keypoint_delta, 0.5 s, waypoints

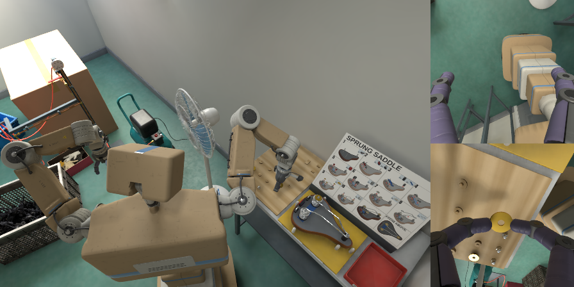R 235 1094 623, 0 100 1, -55 1 -83, 21, tips 0 -21 130, 0 17 131. L -520 939 643, 0 100 0, 99 0 13, 126, tips 0 75 146, 0 -74 147. Base. Camera 1203, -5 77 63, 100 7 0

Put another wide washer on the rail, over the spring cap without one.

R569453388496501482503501513t500507497i500490495 L501500500499500500499500500 B500500500
